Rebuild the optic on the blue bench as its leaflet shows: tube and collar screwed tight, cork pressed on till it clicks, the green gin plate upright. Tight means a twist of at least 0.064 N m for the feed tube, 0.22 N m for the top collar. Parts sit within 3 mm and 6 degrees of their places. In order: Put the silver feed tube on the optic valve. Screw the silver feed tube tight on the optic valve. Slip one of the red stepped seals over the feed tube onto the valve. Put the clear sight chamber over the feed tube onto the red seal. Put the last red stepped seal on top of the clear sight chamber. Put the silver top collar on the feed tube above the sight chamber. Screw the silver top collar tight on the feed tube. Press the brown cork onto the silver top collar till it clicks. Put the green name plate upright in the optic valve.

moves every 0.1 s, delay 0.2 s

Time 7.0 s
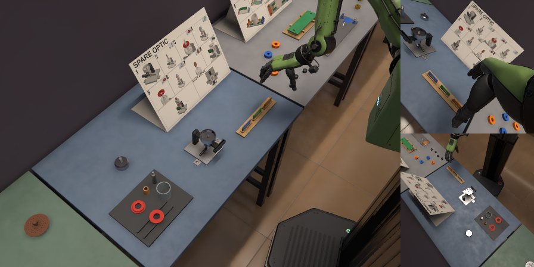C552 R569746494500600500406500535096t515488623i521606624m504606625r487607622e603631514

hold
R500497500e500497500
R500490500e500490500
R500482500e501482500
R500477500e502478501
R500476500e501477501
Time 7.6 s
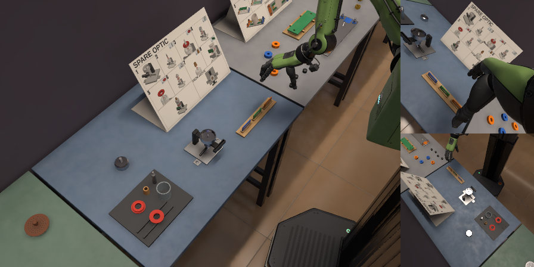C552 R569743494500600500406500535096t515488623i521606624m504606625r487607622e603629514

R500481500e499481499
R500490500e499489499
hold
hold
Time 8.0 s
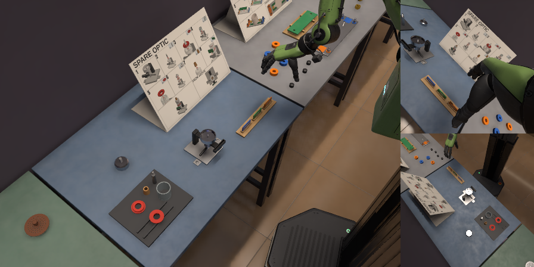C552 R569734494500600500406500535096t515488623i521606624m504606625r487607622e603620515

hold
hold
hold
B500500504
B499500513
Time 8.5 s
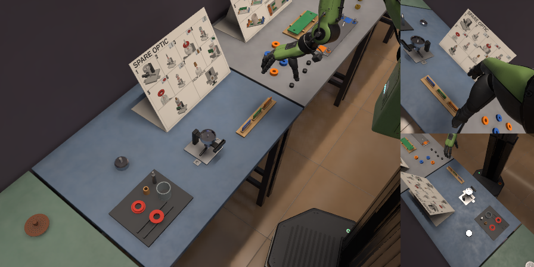C552 R569734494500600500406500535096t515488623i521606624m504606625r487607622e603620515

B499500526
B499500539
R499499499 B498500550
B497500559
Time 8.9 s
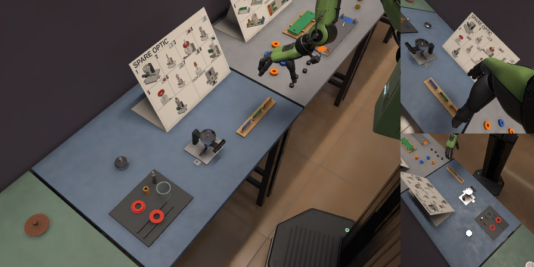C552 R565734491500600500405500530096t515488623i521606624m504606625r487607622e600619513

B497500567
R500500499 B497500573
B497500577
B497500579
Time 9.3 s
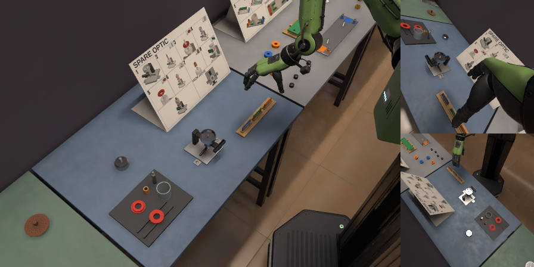C552 R552734474500600500401500513096t515488623i521606624m504606625r487607622e583619504

B497500579
B497500577
R501499500 B497500573
B497500567
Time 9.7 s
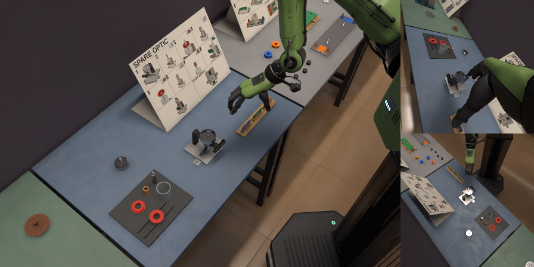C552 R539734450500600500401500490096t515488623i521606624m504606625r487607622e563619486

B497500559
B498500550
B498500539
B499500527
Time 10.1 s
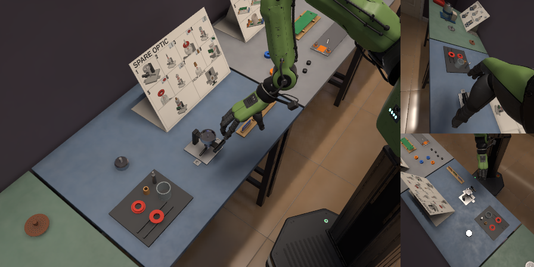C552 R533734429500600500404500471096t515488623i521606624m504606625r487607622e549619467

B499500514
R501500501
hold
hold
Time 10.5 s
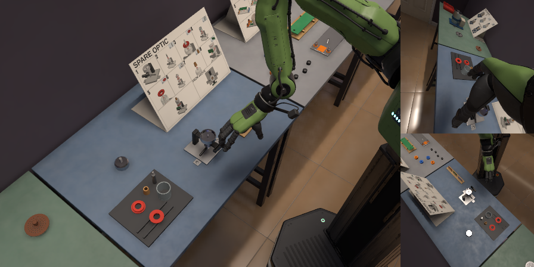C552 R532734421500600500407500464096t515488623i521606624m504606625r487607622e544619459

hold
hold
hold
Ri499500500m500493500r500499500
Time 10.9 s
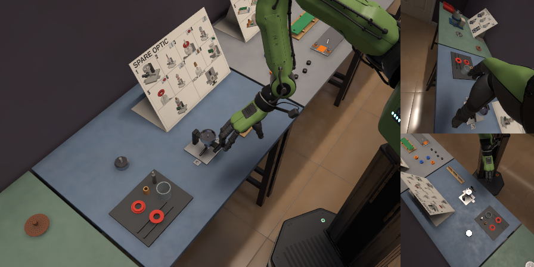C552 R532734422500600500407500465096t515488623i521606624m504606625r487607622e544619459

Ri497500500m500467494r500480501
Ri495500500m501445473r501448487
Ri495500500m502450457r502438457
Rm502474462r502460447
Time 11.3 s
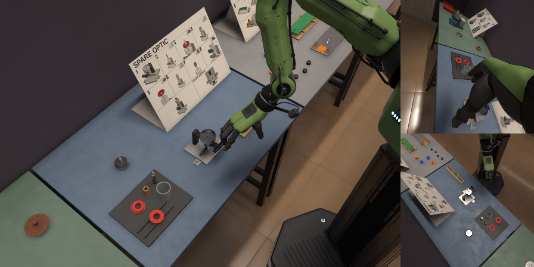C552 R532734422500600500406500465091t515488623i519606624m504582622r487593623e545619459

Rm501493479
Rm500498493r501499488
Rm500499495r500500495
R500500501t500503501i500492502m500500496r500500497
